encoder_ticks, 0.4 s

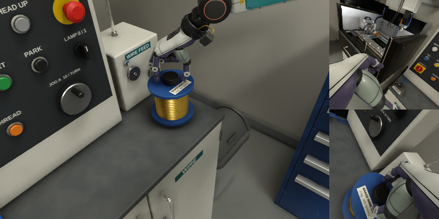R joints 59 113 -67 105 -85 41 -172, 364 -597 142, 0 0 -100, 98 -21 0, 55, tips 15 13 122, 24 83 123, 7 83 123, -8 31 78, -18 32 70. L joints 71 37 -34 126 60 -90 105, 497 40 349, 16 -79 -59, -95 -28 11, 93, tips 15 10 122, 21 -103 119, 4 -105 123, -13 -106 119, -28 -102 98. Torso joints 406. Camera 377 -12 550, 1 -74 -67, -100 4 -7
2724,3338,1282,3242,1086,2518,85,55,15,13,122,24,83,123,7,83,123,-8,31,78,-18,32,70,2854,2472,1665,3484,2728,1028,3244,93,15,10,122,21,-103,119,4,-105,123,-13,-106,119,-28,-102,98,406

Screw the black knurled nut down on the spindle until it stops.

2724,3337,1281,3240,1088,2518,84,47,15,18,122,24,77,123,7,77,123,-8,31,77,-18,32,71,2854,2472,1665,3484,2728,1028,3245,93,15,10,122,21,-103,119,4,-105,123,-13,-106,119,-28,-101,98,406
